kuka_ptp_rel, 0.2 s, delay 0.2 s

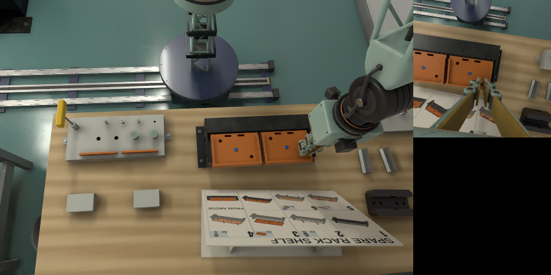R joints -18 50 103 0 26 18, 772 244 118, 0 0 -100, 0 100 0, 8. Torso joints 310. Base. Camera 977 -108 871, -32 8 -94, 7 100 6

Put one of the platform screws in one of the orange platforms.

PTP_REL {A1 0.00, A2 0.37, A3 -0.07, A4 0.00, A5 -0.29, A6 -0.01}
GRIP(0.3)
